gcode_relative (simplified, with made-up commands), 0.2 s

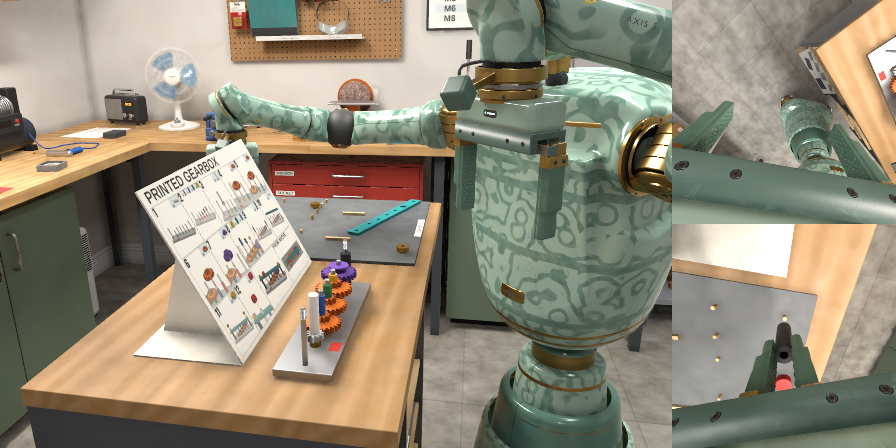R 516 -503 123, 0 -1 -100, 95 -31 1, 18. L 486 305 295, 0 0 -100, 0 -100 0, 110. Base. Camera 932 771 490, -44 -84 -31, -88 47 -3

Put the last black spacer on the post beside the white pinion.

T1 G91 G1 X-15.5 Y2.5 Z36.4 A0.0 B-0.1 C0.7 S0.0
